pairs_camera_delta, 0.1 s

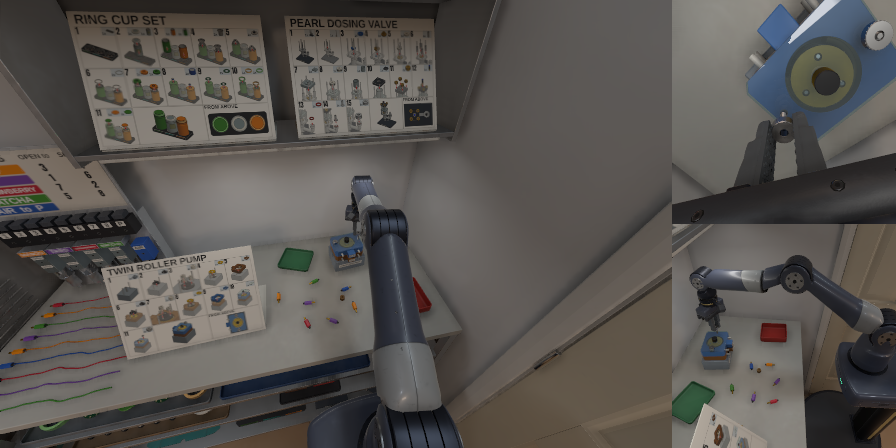R 94 36 951, 0 79 61, -98 -11 15, 19. Base. Camera 774, 0 -78 -62

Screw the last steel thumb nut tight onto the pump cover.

position x=+1 y=+1 z=+1 rotation rx=+0.0 ry=+0.0 rz=+0.0 grip=-6 | base forward=+0 left=+0 turn_left=+0.0
